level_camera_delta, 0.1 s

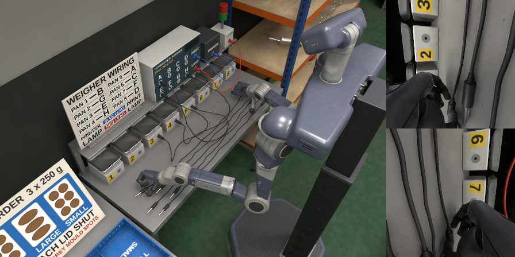R 261 1233 1396, 22 70 68, -95 0 30, 11, tips 17 28 106, 18 65 107, 6 44 74, -10 40 66, -22 40 59. L -224 1233 777, -59 71 -38, 53 -1 -85, 10, tips 18 -29 106, 18 -65 107, 6 -43 73, -10 -40 66, -21 -39 59. Base. Camera 1236, 0 74 68, 100 1 0

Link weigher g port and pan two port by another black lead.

R498504501500504500492t501504499i500497499m500500499r500500499l500500499 L498504502501496500499t500500500i500500500m500499500r500500501l500500500 B500500500
